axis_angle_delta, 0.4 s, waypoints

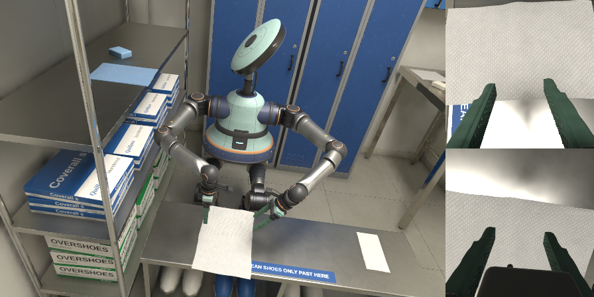R 504 -105 576, -1 0 -100, -100 -1 1, 58. L 508 106 578, 1 -57 -82, -100 -1 0, 57. Camera 1379 -42 1541, -82 -2 -58, -10 99 9

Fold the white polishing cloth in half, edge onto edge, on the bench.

right position: -0.1 -0.7 -11.4; rotation: 0.21 0.98 -0.04 1.4; gripper: 5.5
left position: 0.0 -1.0 -11.5; rotation: -0.95 -0.31 -0.02 4.9; gripper: 5.4
